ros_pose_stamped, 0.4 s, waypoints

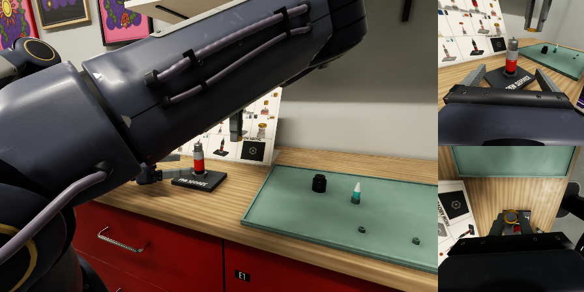R 566 -205 143, 0 0 -100, -100 -8 0, 32. L 502 -61 64, 73 -68 -9, -68 -73 0, 110. Base. Camera 16 -403 288, 87 40 -29, 41 -91 -3
right_pose: {position: {x: 0.5657, y: -0.2046, z: 0.1434}, orientation: {x: 0.736, y: -0.677, z: 0.000, w: 0.001}}
right_gripper: {position: 0.0319}
left_pose: {position: {x: 0.5024, y: -0.0609, z: 0.0642}, orientation: {x: 0.688, y: -0.272, z: 0.627, w: 0.246}}
left_gripper: {position: 0.1098}
base: {forward: 0.0000, left: 0.0000, turn_left: 0.000}

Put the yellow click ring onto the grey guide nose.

right_pose: {position: {x: 0.5488, y: -0.1316, z: 0.1541}, orientation: {x: 0.873, y: -0.487, z: -0.002, w: 0.000}}
right_gripper: {position: 0.0271}
left_pose: {position: {x: 0.5024, y: -0.0609, z: 0.0639}, orientation: {x: 0.687, y: -0.272, z: 0.627, w: 0.246}}
base: {forward: 0.0000, left: 0.0002, turn_left: 0.000}
